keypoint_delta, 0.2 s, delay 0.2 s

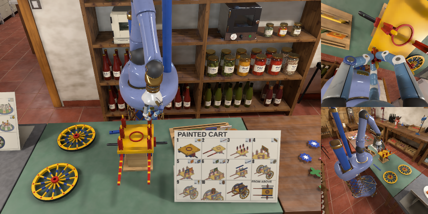R -61 725 901, -11 99 2, -99 -11 7, 10, tips 0 -11 145, 13 4 146, -14 6 146. Base. Camera 937, -1 60 80, 100 2 0

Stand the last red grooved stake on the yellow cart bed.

R500510500491499500511501499t500501499i487499494m513496493 B500500500
